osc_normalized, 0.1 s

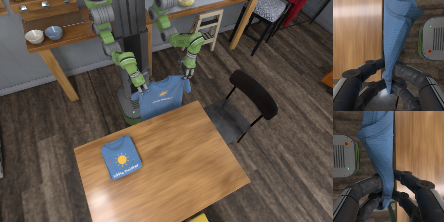R 453 -111 244, 16 25 -96, 99 0 16, 0, tips 18 -3 146, 18 10 149, -18 7 148, -18 -8 148. L 455 173 246, 16 -25 -96, -99 0 -17, 0, tips 19 5 147, 18 -10 149, -18 -7 146, -18 4 147. Base. Camera 1115 -345 1205, -43 27 -86, 44 90 6

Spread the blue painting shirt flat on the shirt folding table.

[0.000, -0.001, -0.063, 0.000, 0.000, 0.000, 1.00, 0.000, 0.000, 0.000, 0.000, 0.000, 0.000, 0.000, 0.000, 0.000, 0.000, 0.000, 0.000, -0.001, 0.001, -0.063, 0.000, 0.000, 0.000, 0.99, 0.000, 0.000, 0.000, 0.000, 0.000, 0.000, 0.000, 0.000, 0.000, 0.000, 0.000, 0.000, 0.000, 0.000, 0.000]
